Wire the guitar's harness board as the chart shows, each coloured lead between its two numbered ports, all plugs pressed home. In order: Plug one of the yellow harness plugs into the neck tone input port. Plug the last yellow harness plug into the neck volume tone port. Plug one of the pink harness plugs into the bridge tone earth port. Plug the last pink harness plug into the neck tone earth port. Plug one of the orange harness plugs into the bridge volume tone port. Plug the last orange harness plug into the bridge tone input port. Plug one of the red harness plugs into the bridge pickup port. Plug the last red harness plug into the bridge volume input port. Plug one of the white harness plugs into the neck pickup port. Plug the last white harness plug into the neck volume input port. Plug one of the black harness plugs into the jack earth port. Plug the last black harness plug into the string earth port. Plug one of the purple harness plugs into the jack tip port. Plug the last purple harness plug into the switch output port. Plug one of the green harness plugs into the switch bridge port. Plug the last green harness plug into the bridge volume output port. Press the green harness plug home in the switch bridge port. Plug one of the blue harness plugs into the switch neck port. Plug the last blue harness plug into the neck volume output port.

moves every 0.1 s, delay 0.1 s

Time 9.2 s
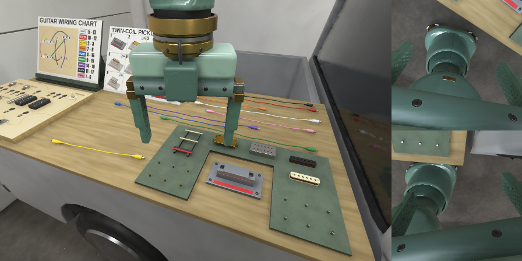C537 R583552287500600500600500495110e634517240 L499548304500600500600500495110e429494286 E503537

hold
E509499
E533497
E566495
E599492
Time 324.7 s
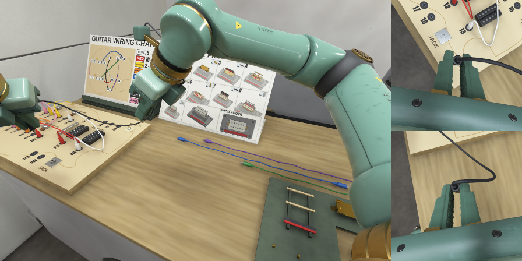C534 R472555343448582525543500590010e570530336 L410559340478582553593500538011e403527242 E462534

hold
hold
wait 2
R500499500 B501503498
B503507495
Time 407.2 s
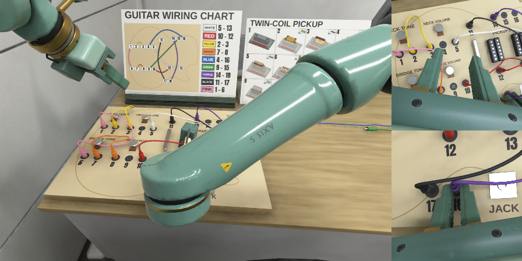C541 R495596313497582557600500506010e559518299 L460551347528581552587501451035e387527279 E500541

hold
hold
R500500500
hold
hold
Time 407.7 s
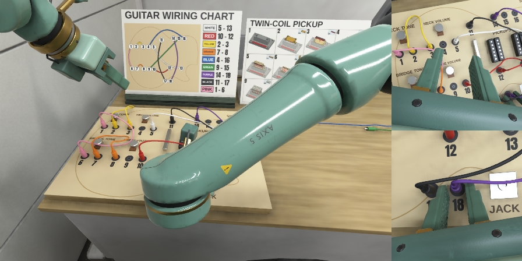C541 R495596313497582558600500506022e559518299 L460551347528581552587501451035e387527279 E500541

hold
R501497498
R501495496
R500491493
R500487491
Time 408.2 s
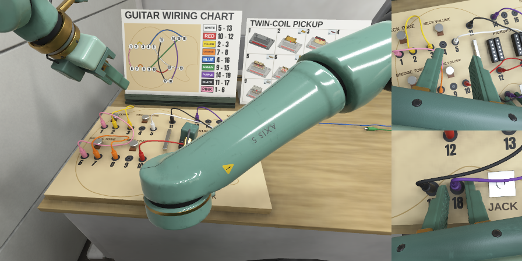C541 R495594312496582557600500506022e559517299 L460551347528581552587501451035e387527279 E500541

R501481489
R502477489e505487495
R505473491 Le499496498
R509472495
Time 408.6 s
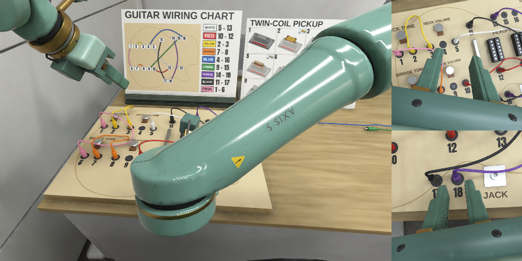C541 R495585307496582558600500507022e560511297 L460551347528581552587501451035e387527279 E500541

R515471501500499500500 L500499499500501500500
R521473505501498500500
R528476510501498500500
R534478513501498500500
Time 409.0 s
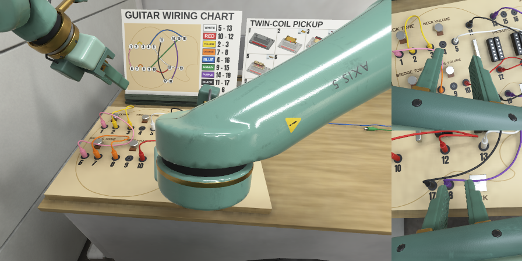C541 R503574308495581558600500509022e570505293 L460551347529581551587501451035e387526278 E500541

R537479514501497500500
R538480514501497500504e550502483
R538480515501498500500
R538481515501498500500
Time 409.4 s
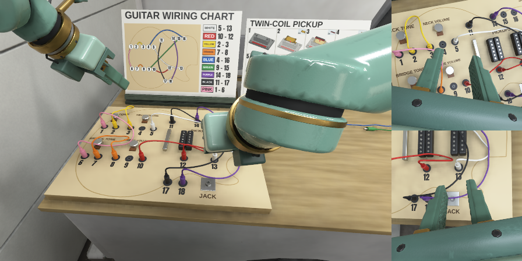C541 R519565314492580559599501513026e591503286 L460551347529581552587501451035e387526278 E500541

R537481514502498500500
R534482513502498500500
R529485511501498499500
R523487509501498499503
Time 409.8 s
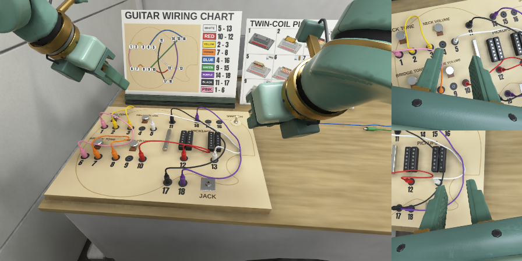C541 R534557321489579560599501517026e609506276 L460552347529581551587501451035e387526278 E500541

R516490507
R511494505500500500496
R505497502
hold
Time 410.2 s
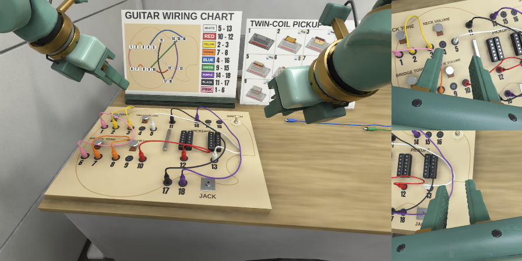C541 R541554323489579560598500518024e616508270 L460552347529581551587501451035e387526278 E500541

hold
hold
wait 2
B500499500
B500495502
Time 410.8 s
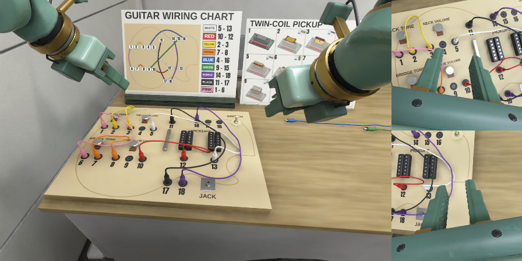C541 R541554323489579560598500518024e616508270 L460552347529581551587501451035e387526278 E500541

B499489504
B499483505
B499477507
B498471509
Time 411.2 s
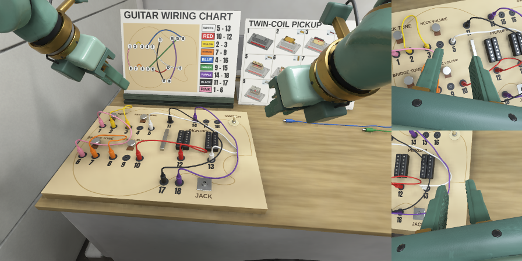C541 R541554323489579560598500518024e617508270 L460552347529581551587500451035e387526278 E500541

R501500500 B498466511
B498461513
B497456514
B497451515
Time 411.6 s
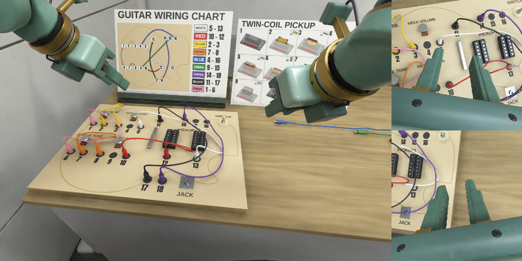C541 R541554323489579560598500518024e616508270 L460552347529581551587500451035e387526278 E500541

B498449516
B497446517
B497442518
B497440519
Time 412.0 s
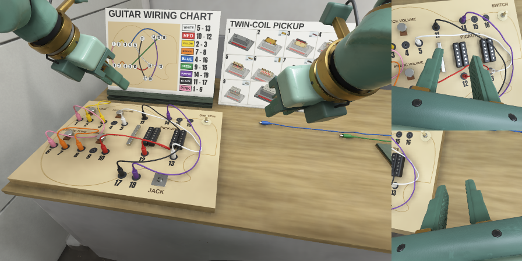C541 R541554323489579560598500518024e617508270 L460552347529581551587500451035e387526278 E500541

B497438520
B497437520
B497436520
B497437520
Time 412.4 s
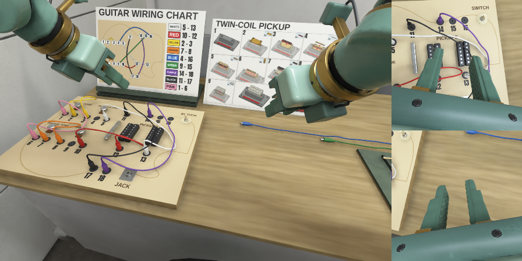C541 R541554323489579560598500518024e616508270 L460552347529581551587501451035e387526278 E500541

B497438520
B497438520
B497441518
B497443518
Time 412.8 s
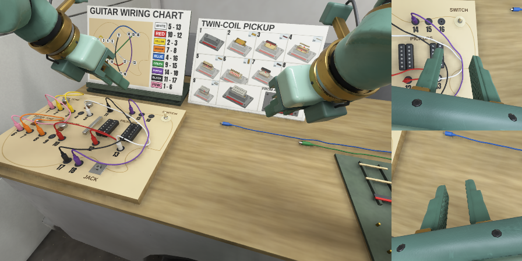C541 R541554323489579560598500518024e616508270 L460552347529581552587501451035e387526278 E500541

B497446517
B497449516
B498453515
B498457513
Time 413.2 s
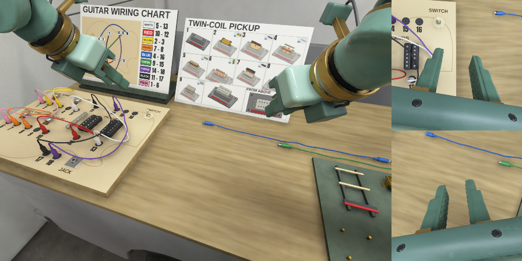C541 R541554323489579560598500518024e616508270 L460552347529581551587501451035e386526278 E500541

B498463512
B498468510
B498473508
B499479507
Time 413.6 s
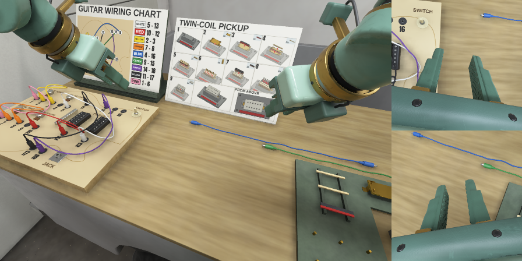C541 R541554323489579560598500518024e616508270 L460551347529581552587501451035e386526278 E500541

B499484505
B499490503
hold
hold
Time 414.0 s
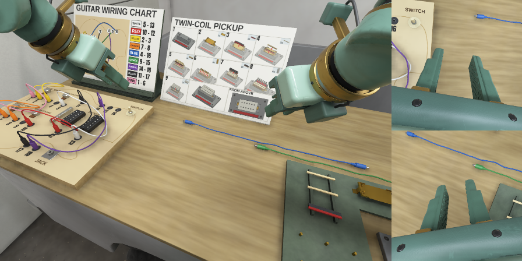C541 R541554323489579560598500518024e616508270 L460552347529581551587501451035e386526278 E500541

hold
hold
L501499499
hold
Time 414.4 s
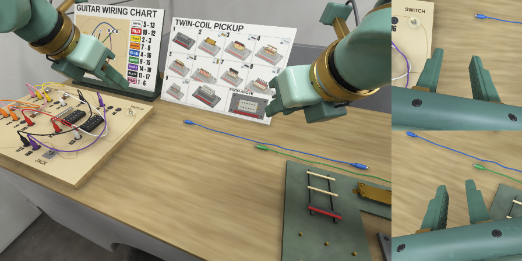C541 R541554323489579560598500518024e616508270 L460552347529581551587501451035e387526278 E500541

hold
E497499
E481493
E457484
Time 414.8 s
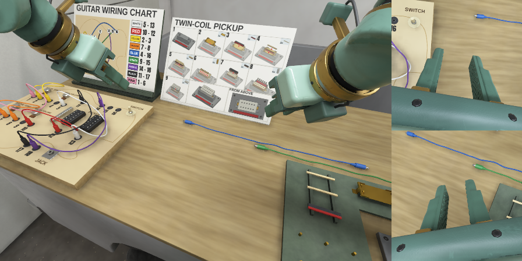C541 R540554323489579560598500518024e616508270 L459552347529581552587501451035e387526278 E500541

E439477
E440477
hold
hold
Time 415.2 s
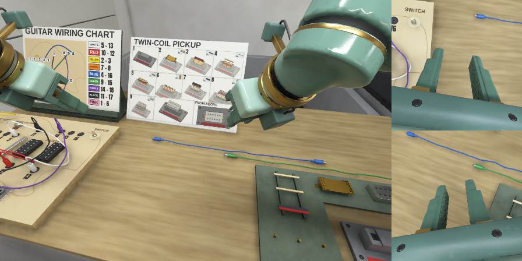C536 R520556329477579557592500538024e605510292 L436553335517581556595501470035e379528253 E488537

hold
hold
hold
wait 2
R500500500499501501500
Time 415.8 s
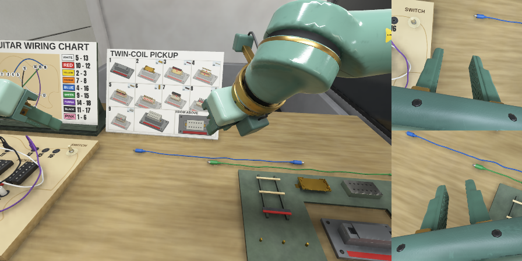C535 R513556329473579555590500544024e600510299 L429554330514581557597501476035e377529244 E484535

R499500500497502502500
R498500500495503504500
R496501500493504506500
R495501501491506508500
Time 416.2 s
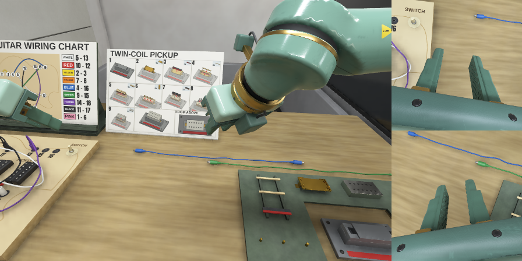C535 R512557330471581552591506541024e601511299 L429554330514581557597501476035e377529244 E484535

R495502501489508509500
R495502501488509510500
R495502501487509510500
R495502502487509510500
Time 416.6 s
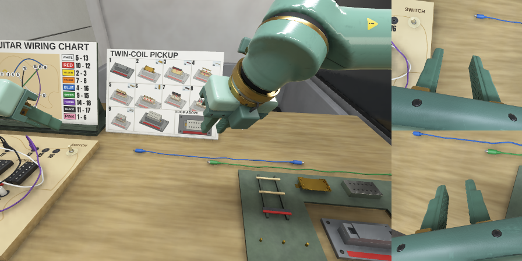C535 R510558330465584541593525527024e601515301 L429554330514581557597501476035e377529244 E484535

R495502502487509510500
R495503502487510509500
R495503502487510509500
R496503503487510509500
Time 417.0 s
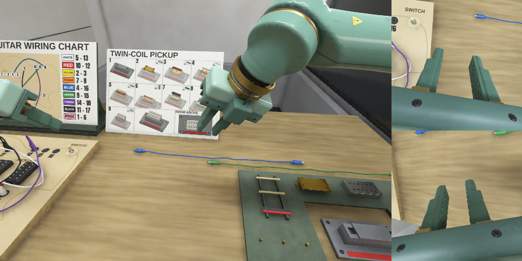C535 R508559332459586530591541507024e601519303 L429554330514581557597501476035e377529244 E484535

R497503503487510509503
R497503503487510509500
R497504504488511509496
R497505505487511508500
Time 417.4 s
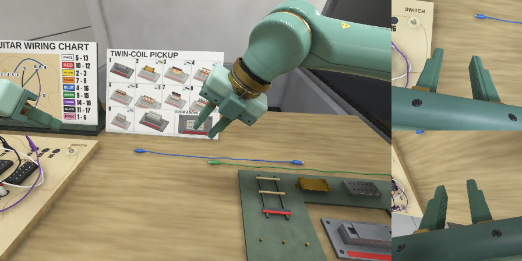C535 R506560333451585520584552484027e602524304 L429554330514581557597501476035e377529244 E484535

R498505505487511508500
R499506505487511508500
R500507505488511508500
R500508505488511507500
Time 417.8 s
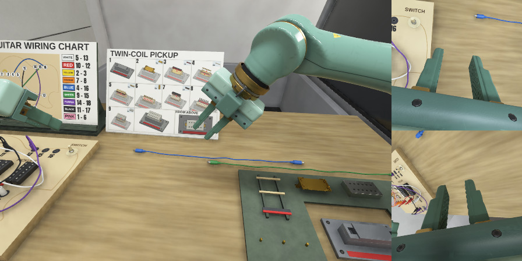C535 R505563336444582512572556460023e603529305 L429554330514581557597501476035e377529244 E484535

R500508506487511507500
R501509507487511507500
R502510507487511507500
R503510507487512507500
